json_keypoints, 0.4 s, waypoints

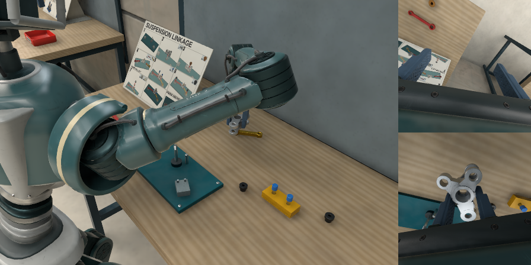R 495 -239 136, 0 0 -100, 26 -97 0, 35. L 394 442 387, 0 0 -100, 0 100 0, 110. Base. Camera -222 -638 687, 65 49 -59, 60 -80 -1
{"right": {"points": [494.9, -238.8, 256.0, 487.4, -212.3, 136.1, 501.8, -265.4, 136.0]}, "left": {"points": [393.7, 441.8, 507.2, 393.6, 506.8, 387.2, 393.7, 376.8, 387.2]}, "base": [0.0, 0.0, 0.000]}

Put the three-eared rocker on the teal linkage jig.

{"right": {"points": [470.1, -206.7, 256.2, 471.8, -197.0, 136.2, 468.5, -216.7, 136.2]}, "left": {"points": [393.5, 441.6, 507.3, 393.5, 506.6, 387.3, 393.6, 376.6, 387.3]}, "base": [-0.3, -0.2, 0.000]}
